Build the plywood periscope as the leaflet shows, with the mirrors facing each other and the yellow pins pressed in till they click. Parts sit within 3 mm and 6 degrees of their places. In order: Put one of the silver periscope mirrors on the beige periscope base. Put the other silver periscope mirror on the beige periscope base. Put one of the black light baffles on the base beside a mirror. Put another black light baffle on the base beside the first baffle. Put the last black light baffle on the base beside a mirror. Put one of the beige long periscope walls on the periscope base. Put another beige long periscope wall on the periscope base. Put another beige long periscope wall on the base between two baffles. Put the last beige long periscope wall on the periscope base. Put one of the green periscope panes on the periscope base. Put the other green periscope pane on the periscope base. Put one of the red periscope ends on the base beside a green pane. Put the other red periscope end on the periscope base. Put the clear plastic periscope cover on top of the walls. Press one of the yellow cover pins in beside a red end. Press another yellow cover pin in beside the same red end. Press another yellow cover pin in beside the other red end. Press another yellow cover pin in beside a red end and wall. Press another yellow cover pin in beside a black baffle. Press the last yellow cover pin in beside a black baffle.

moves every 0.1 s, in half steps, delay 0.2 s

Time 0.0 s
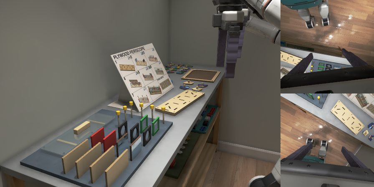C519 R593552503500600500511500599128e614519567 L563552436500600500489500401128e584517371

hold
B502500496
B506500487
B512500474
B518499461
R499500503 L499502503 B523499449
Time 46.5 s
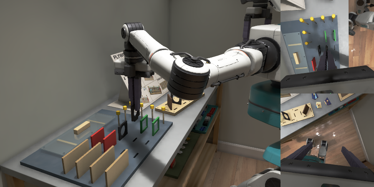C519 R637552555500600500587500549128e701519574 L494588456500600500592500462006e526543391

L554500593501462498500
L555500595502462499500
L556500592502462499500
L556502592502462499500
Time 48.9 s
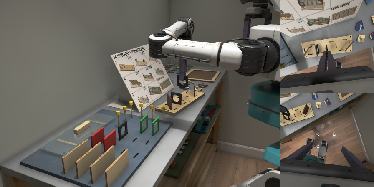C519 R637552555500600500587500549128e701519574 L550592549500600500561500579006e517538483

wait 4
L498524501
L498550501
L500566500
L500566500
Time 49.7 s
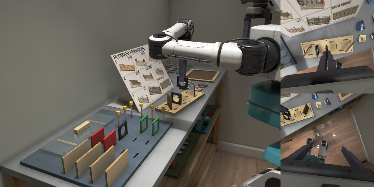C519 R637552555500600500587500549128e701519575 L550595549500600500561500580006e517539483

L500552500
L500532500
L500520500
L500518500
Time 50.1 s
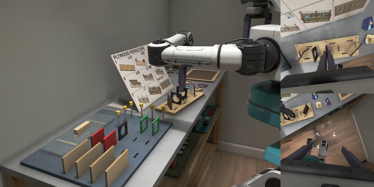C519 R637552555500600500587500549128e701519575 L550607549500600500561500580006e516545482

hold
L500504500
hold
hold
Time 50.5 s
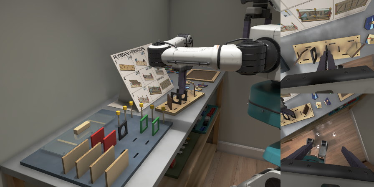C519 R637552555500600500587500549128e701519575 L550610549500600500561500580006e516547482

L500502500500500500514
L500502500500500500508
hold
hold
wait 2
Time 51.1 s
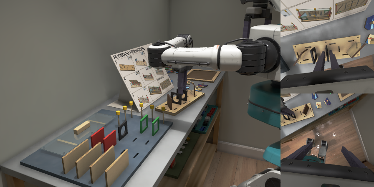C519 R637552555500600500587500549128e701519575 L550611549500600500561500580015e516547482

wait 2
L500478500
L498454499
L493434492500504500500
L486428479498508501504
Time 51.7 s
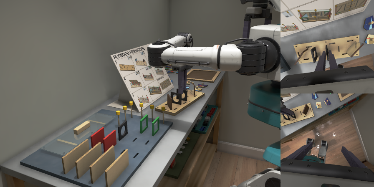C519 R637552555500600500587500549128e701519575 L550607549500600500561500580014e516546482

L466450454498520501500
L446476428499532498500
L433494413499536498500
L432500409500538500500
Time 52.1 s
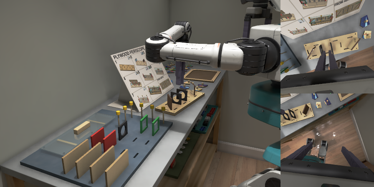C519 R637552555500600500587500549128e701519575 L544595542500600500569500572018e514541477

L435500411498538501500
L435500411498538501500e486500400
L433500411498538501500e494498400
L433500411498538501505e502498398
